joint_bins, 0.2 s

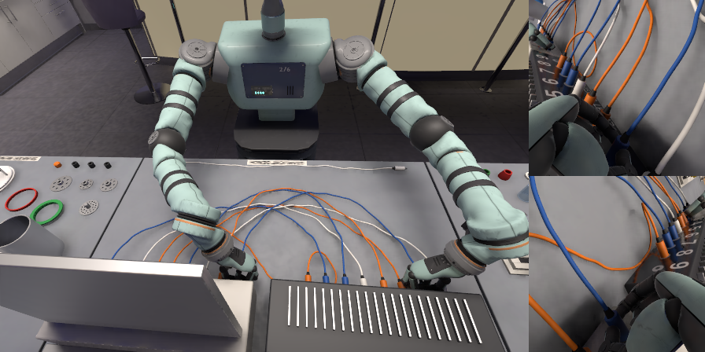R joints 78 24 -41 56 93 -86 -35, 663 -53 37, 32 -21 -92, 2 98 -21, 2, tips 14 29 90, 15 49 92, 6 38 53. L joints 67 49 -28 49 115 -99 -64, 657 346 37, 31 17 -93, 0 98 18, 2, tips 15 -28 90, 15 -49 92, 6 -37 53. Torso joints 209. Base. Camera 858 60 634, -65 -10 -75, -8 99 -6

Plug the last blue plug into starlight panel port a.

128 128 128 128 128 128 128 0 128 126 129 127 129 130 128 128 128 128 128 128 128 128 128 128 0 128 130 129 128 126 129 128 128 128 128 128 128 128
